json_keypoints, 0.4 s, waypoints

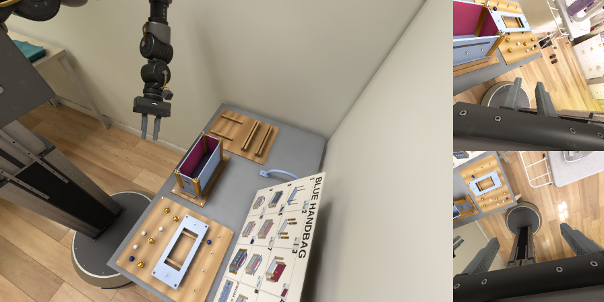R 336 -154 516, 0 0 -100, 0 -100 0, 110. L 234 296 191, 35 -73 -59, -55 -67 51, 26. Camera 676 56 735, -29 50 -82, 85 53 2
{"right": {"points": [335.8, -154.1, 636.2, 336.0, -89.2, 516.1, 335.8, -219.2, 516.2]}, "left": {"points": [192.0, 383.3, 261.9, 221.5, 280.3, 203.0, 246.6, 311.0, 179.8]}}

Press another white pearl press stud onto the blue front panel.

{"right": {"points": [336.2, -153.8, 636.1, 336.4, -88.9, 516.1, 336.2, -218.9, 516.1]}, "left": {"points": [276.8, 310.6, 250.3, 249.9, 238.8, 155.2, 292.8, 251.4, 144.6]}}
